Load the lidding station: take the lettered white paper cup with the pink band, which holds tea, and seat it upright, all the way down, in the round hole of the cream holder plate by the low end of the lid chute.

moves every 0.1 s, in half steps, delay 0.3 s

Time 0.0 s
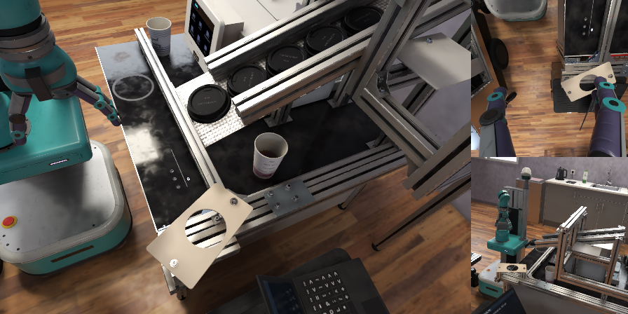C553 R444580324500600500590500543106t500437622i510562623m490562623e397557353

hold
R503506502504502498500
R507518507511502498500
R517538517525508496500
R527562527539514493500
R536582536553520491500
R543596543563526488500
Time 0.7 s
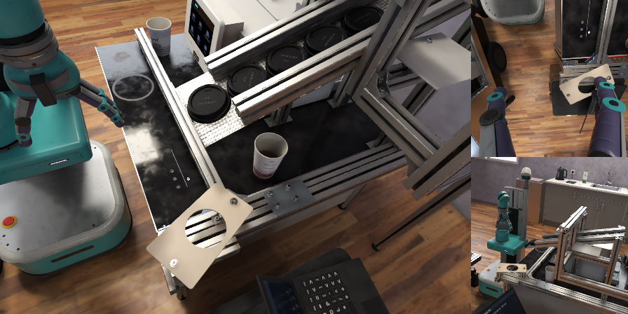C553 R445583325501600505591497542106t500437622i510562623m490562623e396557353

R548602546568532484500
R552604552567538482500
R555602554566544480500
R560600557564548482500
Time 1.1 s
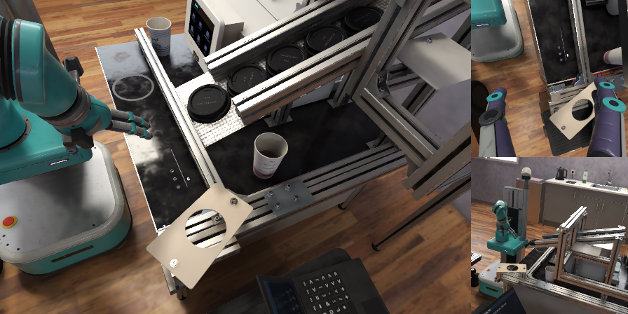C553 R455603335513588546595476518106t500436622i510563623m490563623e395559349

R564594558559550483500
R569588562556554483500
R571578563551556487500
R571570558544556490500
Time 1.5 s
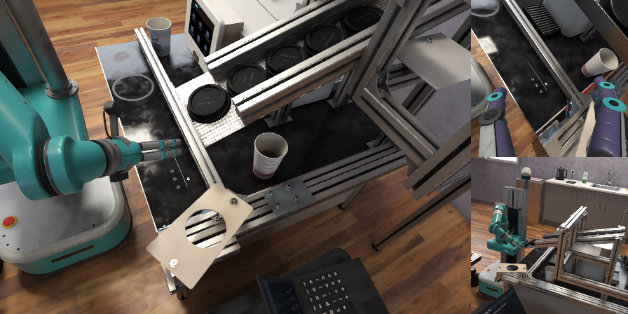C553 R468622347541558571591466475106t500436622i510563623m490563623e398563345

R574562555539556493500
R574556551535558496500
R576546545531560498500
R578538539527560497500
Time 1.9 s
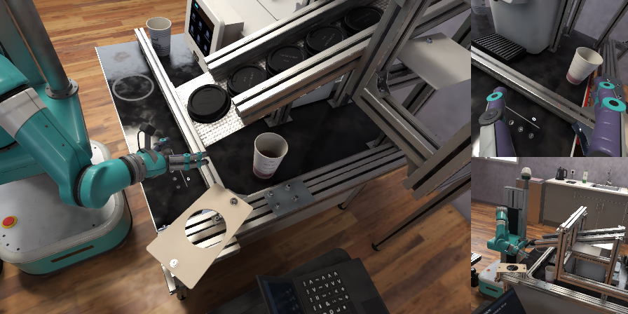C553 R481635358568533566574474438106t500436622i510563623m490563623e404568346

R578528531523558499500
R576518527520558500500
R563508523516550499500
R544504517511536498500
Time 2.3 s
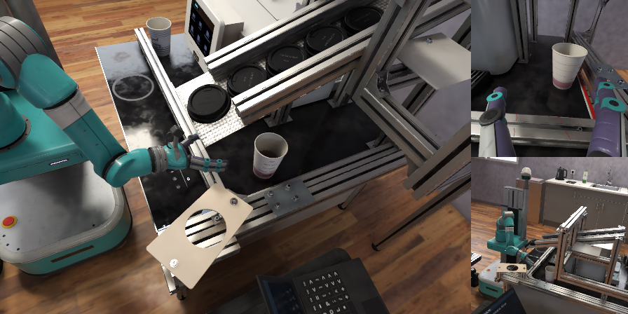C553 R500644366591520535538492408106t500436622i510563623m490563623e416576357

R526502509506522499500
R512500504
R503498502
hold
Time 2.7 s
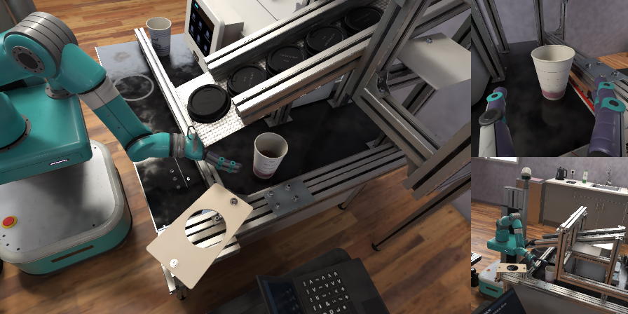C553 R510645369598518512512500401106t500436622i510563623m490563623e421579368

hold
hold
R508498499t500503500i500498500m500498500
R520498497t500509503i500493502m500493502
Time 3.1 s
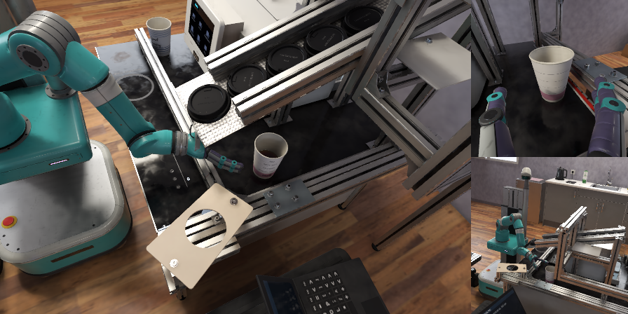C553 R510645369598518511511500401106t500436622i510563623m490563623e421579368

R538498498t500503500i500497500m500497500
R553500498t500510503i500492502m500492502
R565500502t500498499i500502499m500502499
R568500504i500502499m500502499
R561498504t500495498
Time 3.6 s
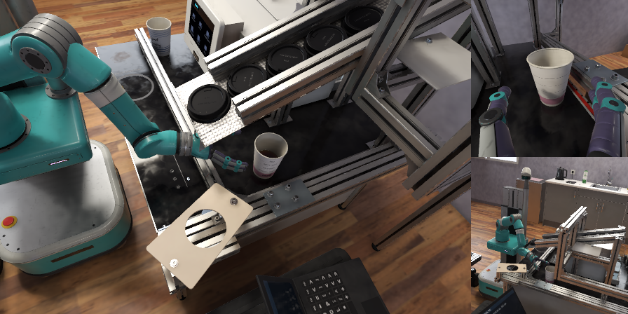C553 R516645369598517511511500401101t500442624i510558624m490558624e423582369

R546498504
R532500503
R522500503
R512500501
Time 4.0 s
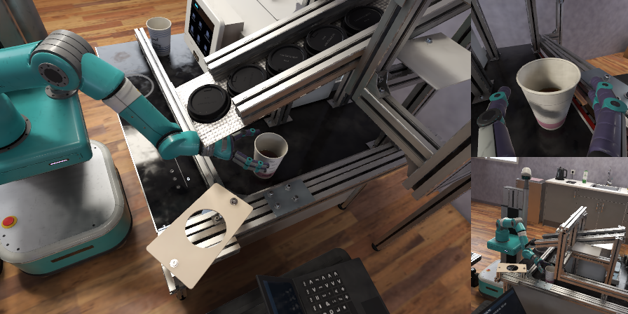C553 R529645370598518511511500401104t500440623i510559624m490559624e426590370

hold
hold
Rt500504500i500496500m500496500
Rt500505500
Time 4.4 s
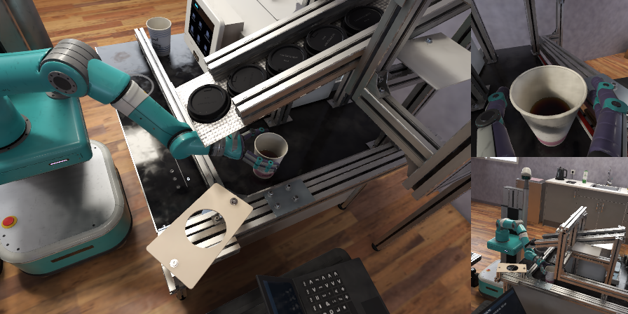C553 R533645370598518511511500401104t500440623i510559623m490559623e427592370

Ri500496500m500496500
Rt500503500i500496500m500496500
Rt500502500i500496500m500496500
Rt500502500i500496500m500496500
Rt500503500i500496500m500496500
Ri500496500m500496500
Rt500503500i500496500m500496500
Rt500503500i500496500m500496500
Rt500503500i500496500m500496500
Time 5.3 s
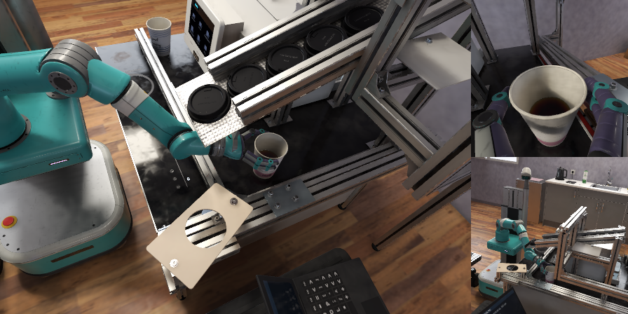C553 R533645370598518511511500401085t500449623i510548623m490548623e427592370

Rt500503500i500501500m500496500
Rt500498500m500496500
Rm500496500
Rt500502500i500498500m500499500
Rt500506500i500496500m500498500
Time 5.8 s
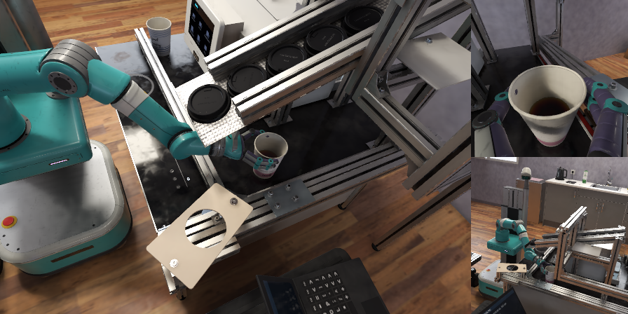C553 R533645370598518511511500401080t500451623i510548623m490544623e427592370

hold
Rt500505500i500496500m500496500
Rm500495500
hold
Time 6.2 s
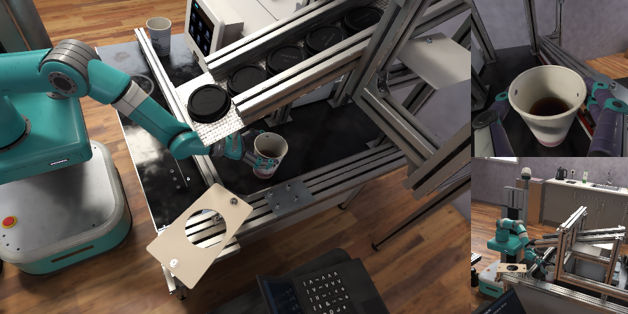C553 R533645370598518511511500401079t500452623i510547623m490543623e427592370

Rm500496500
hold
R496492502
R493484507
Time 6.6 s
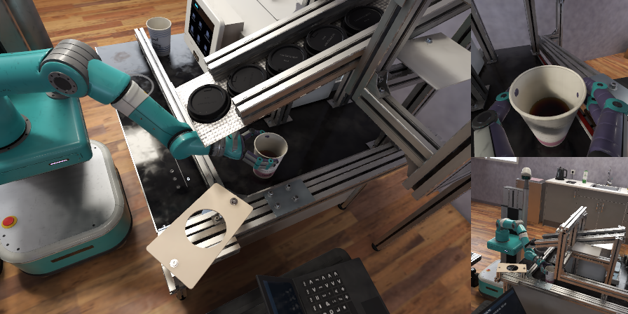C553 R533645370598518511511500401078t500452622i510546623m490543623e427592370

R480478518
R465476529
R446480545t500505500i500495500m500495500
R429488558
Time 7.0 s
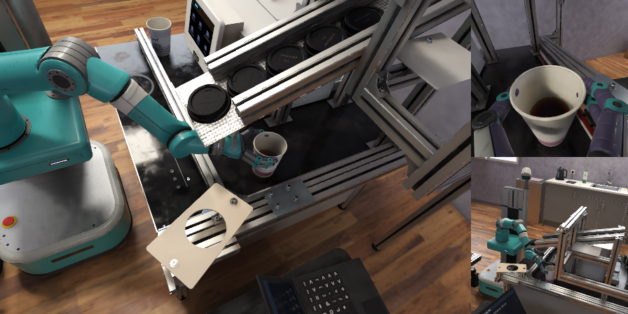C553 R532644371598518511511500401077t500453622i510546623m490542623e427591370

R417494564500498500500
R413496563
R415492557
R416482548500498500500
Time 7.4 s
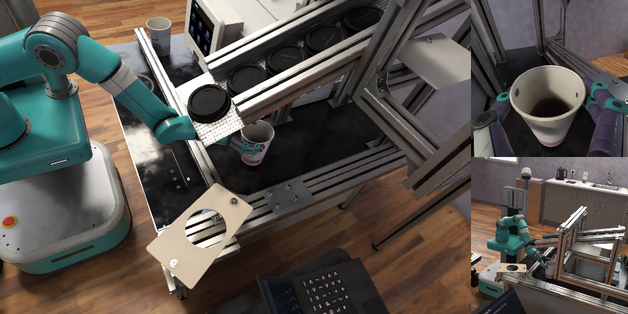C553 R519640381598518511511500401076t500453622i510545623m490541623e421578377

R421466535
R424450520
R430436502
R432432486
